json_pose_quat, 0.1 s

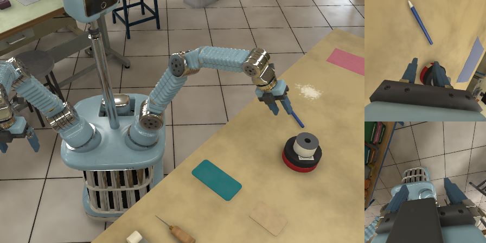R 424 -202 933, 0 0 -100, 0 -100 0, 94. L 308 688 959, 13 54 -83, 46 71 53, 40. Camera 1109 302 1782, -68 3 -74, 4 100 0
{"right": {"position": [0.424, -0.202, 0.933], "rotation": [0.000, 1.000, 0.000, -0.001], "gripper": 0.094}, "left": {"position": [0.308, 0.688, 0.959], "rotation": [0.005, -0.250, -0.924, -0.289], "gripper": 0.040}}

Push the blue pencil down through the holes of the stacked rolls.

{"right": {"position": [0.425, -0.202, 0.933], "rotation": [0.000, 1.000, 0.000, 0.000]}, "left": {"position": [0.277, 0.693, 0.950], "rotation": [-0.057, -0.166, -0.956, -0.236]}}
